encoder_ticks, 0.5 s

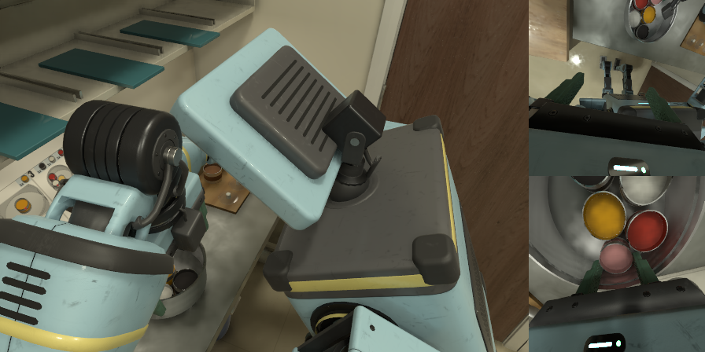R joints 120 1 -87 70 89 -93 -107, 544 47 908, 0 0 -100, 8 100 0, 55. L joints 144 50 -53 116 -43 115 -93, 308 218 1206, 0 -21 -98, -2 -98 21, 110. Torso joints 366. Base. Camera 129 464 1582, 22 -75 -63, -95 -31 4
3416,2061,1061,2842,3062,990,835,55,3681,2618,1445,3364,1556,3358,985,110,366,0,0,2048

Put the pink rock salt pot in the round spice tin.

3418,2061,1062,2843,3063,988,829,70,3681,2618,1445,3364,1556,3358,985,110,366,0,0,2048
